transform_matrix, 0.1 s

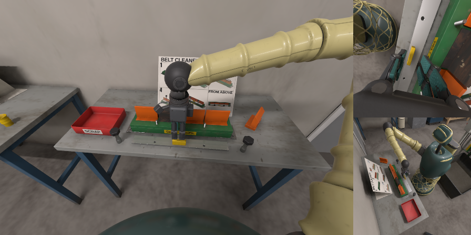R 490 -54 890, 0 0 -100, 98 -19 0, 38. Camera 134 -9 1284, 74 -7 -67, -10 -99 0
matrix: 0.193 0.981 0.001 0.490 0.981 -0.193 -0.004 -0.054 -0.004 0.002 -1.000 0.890; gripper: 0.038

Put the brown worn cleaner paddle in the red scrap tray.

matrix: 0.192 0.981 0.002 0.502 0.981 -0.192 -0.004 -0.048 -0.003 0.003 -1.000 0.916; gripper: 0.043
